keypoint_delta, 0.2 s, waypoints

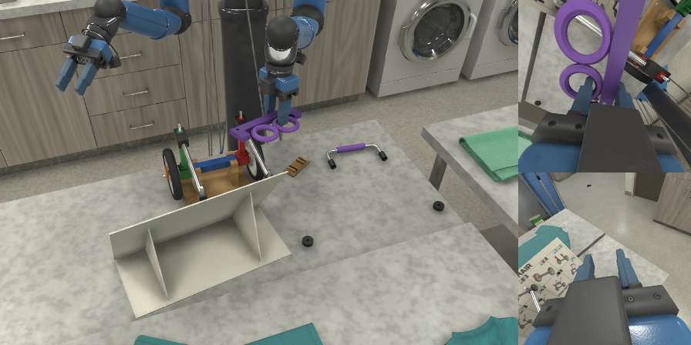R -433 649 992, -30 43 -85, -94 0 33, 40. L 46 771 1042, -4 99 -11, -65 6 76, 40. Base. Camera 1062, 0 68 73, 100 0 0

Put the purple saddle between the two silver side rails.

R500500501 L461499507512499500488502510 B500500500
